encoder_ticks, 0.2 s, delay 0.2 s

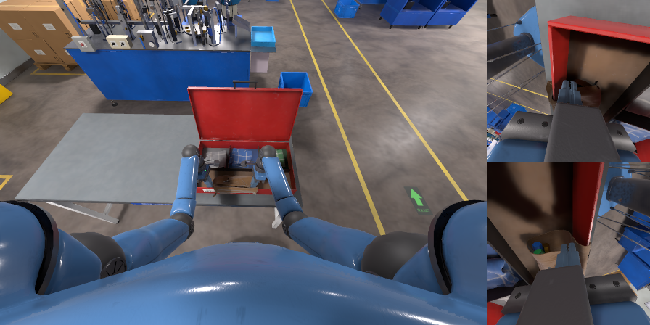R joints -14 16 79 18 -105 102, 462 -53 864, -26 25 -93, -96 -12 24, 3. L joints 3 14 81 14 -111 86, 464 182 865, -27 -24 -93, 96 -12 -25, 2. Torso joints 759. Base. Head 0 58. Camera 100 0 1671, 53 0 -85, 0 -100 0
1892,2225,2948,2258,848,3208,3,2079,2208,2973,2212,780,3024,2,759,0,0,2048,2047,2708

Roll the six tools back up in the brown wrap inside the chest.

1892,2234,2911,2252,844,3215,2,2082,2218,2937,2206,783,3031,1,759,0,0,2048,2048,2708
